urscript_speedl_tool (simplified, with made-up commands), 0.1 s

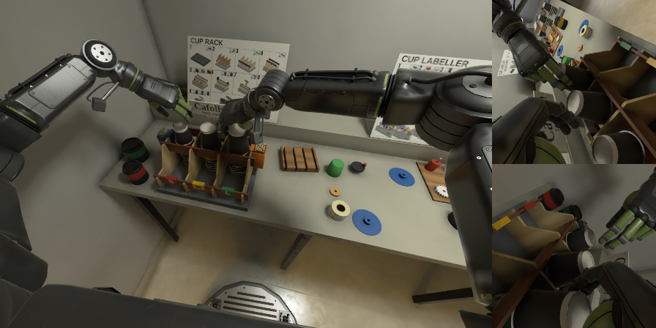R -27 392 460, 10 92 39, -97 1 23, 54, tips 14 11 124, 23 81 126, 7 79 125, -10 43 56, -22 41 51. L -221 362 504, 9 91 40, -97 0 23, 63, tips 15 -8 124, 24 -86 125, 7 -86 126, -10 -41 66, -21 -39 59. Base. Head 8 50. Camera 604, 0 77 64, 100 0 0

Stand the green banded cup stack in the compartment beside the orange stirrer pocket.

right: speedl(in_tool([0.002, -0.002, -0.006, 0.00, 0.00, 0.00]), a=5)
right: rq_move(152)
right: set_thumb([0.000, 0.000, 0.000])
right: set_index([0.000, 0.000, 0.000])
right: set_middle([0.000, 0.000, 0.000])
right: set_ring([0.000, 0.000, 0.000])
right: set_little([0.000, 0.000, 0.000])
left: speedl(in_tool([0.000, 0.000, 0.000, 0.00, 0.00, 0.00]), a=5)
left: rq_move(88)
left: set_thumb([0.000, 0.000, 0.000])
left: set_index([0.000, 0.000, 0.000])
left: set_middle([0.000, 0.000, 0.000])
left: set_ring([0.000, 0.000, 0.000])
left: set_little([0.000, 0.000, 0.000])
set_base([0.000, 0.000, 0.00])
set_head([0.00, 0.00])
